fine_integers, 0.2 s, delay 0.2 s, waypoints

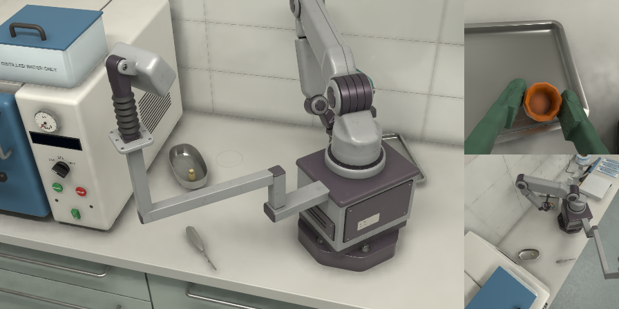R 134 -177 47, -47 -52 -71, -73 68 -1, 32. Camera -782 659 1038, 71 -34 -62, -47 -88 -5
13359,-17687,4663,9558,-22042,4080,3245

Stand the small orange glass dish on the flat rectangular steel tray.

13072,-18050,3049,10539,-21684,4291,2381
